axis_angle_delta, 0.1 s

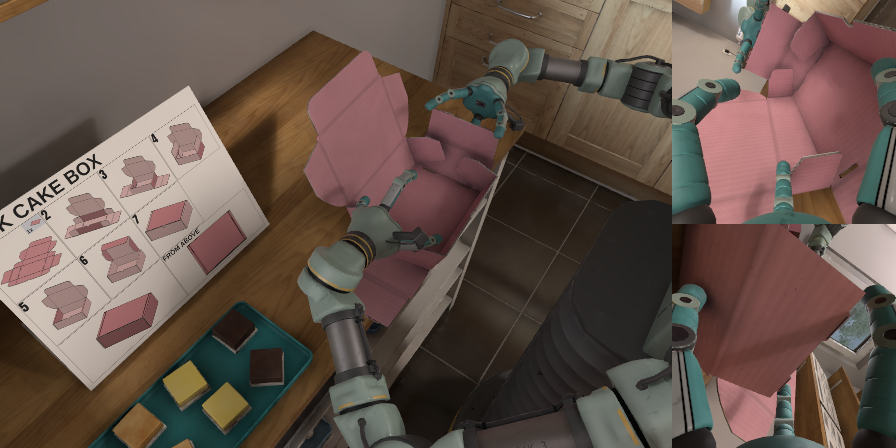R 526 -157 973, -6 99 -13, -1 13 99, 142, tips 0 -82 147, 71 41 147, -72 41 147. L 518 67 976, 6 -98 -21, -87 6 -49, 134, tips 0 88 144, 46 -27 146, -73 -43 145. Base. Camera 246 633 1686, 37 -50 -78, -80 -61 1

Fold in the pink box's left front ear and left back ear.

right position: 0.0 0.0 0.0; thumb: 0.0 0.0 0.0; index: 0.0 0.0 0.0; middle: 0.0 0.0 0.0
left position: -0.1 0.1 -0.1; rotation: -0.37 0.93 -0.08 0.5; gripper: 13.7; thumb: 0.0 0.4 -0.2; index: 0.0 0.0 0.0; middle: -0.1 0.2 0.0
base: 0.0 0.0 0.0
